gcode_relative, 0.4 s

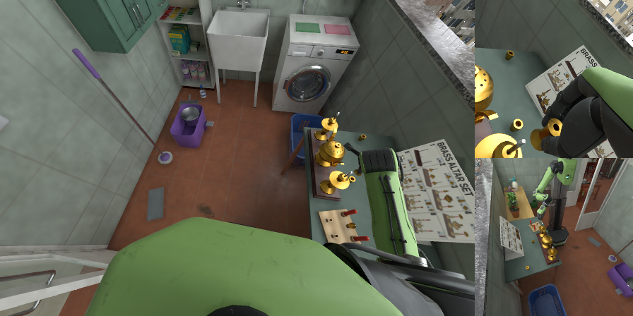R 453 -423 325, 2 -13 -99, 59 -80 11, 9, tips 14 31 124, 24 56 126, 6 54 125, -10 43 56. Base. Camera 114 12 888, 47 9 -88, 18 -98 0

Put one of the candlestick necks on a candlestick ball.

G91 G1 X6.9 Y6.2 Z-10.0 A0.3 B0.2 C3.6 S0.0
